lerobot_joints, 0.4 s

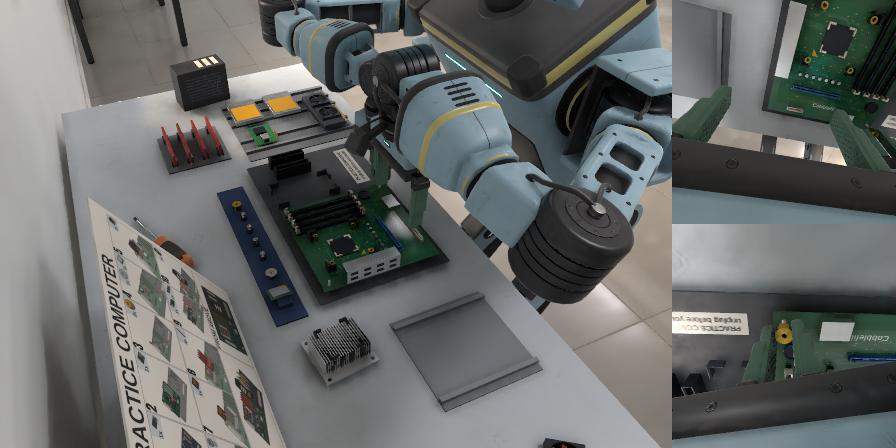R joints 120 25 -93 135 -93 88 -84, 308 -66 63, 0 0 -100, -26 97 0, 17. L joints 126 38 -77 126 103 -101 90, 383 134 172, 0 0 -100, 1 -100 0, 102. Torso joints 355. Base. Camera 739 734 732, -29 -69 -66, -92 40 -2
{"right_j1.pos": 120.1, "right_j2.pos": 24.8, "right_j3.pos": -92.7, "right_j4.pos": 135.4, "right_j5.pos": -92.6, "right_j6.pos": 88.3, "right_j7.pos": -84.3, "right_grip.pos": 15, "left_j1.pos": 125.7, "left_j2.pos": 38.1, "left_j3.pos": -76.9, "left_j4.pos": 125.9, "left_j5.pos": 102.9, "left_j6.pos": -100.7, "left_j7.pos": 90.0, "left_grip.pos": 93, "t1.pos": 354.7, "forward.pos": 0.0, "left.pos": 0.0, "turn_left.pos": 0.0}

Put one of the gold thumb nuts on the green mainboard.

{"right_j1.pos": 119.3, "right_j2.pos": 24.8, "right_j3.pos": -93.5, "right_j4.pos": 135.3, "right_j5.pos": -94.0, "right_j6.pos": 87.9, "right_j7.pos": -84.3, "right_grip.pos": 8, "left_j1.pos": 125.7, "left_j2.pos": 38.1, "left_j3.pos": -76.9, "left_j4.pos": 125.9, "left_j5.pos": 102.9, "left_j6.pos": -100.7, "left_j7.pos": 90.0, "left_grip.pos": 93, "t1.pos": 354.7, "forward.pos": -0.1, "left.pos": 0.0, "turn_left.pos": 0.0}
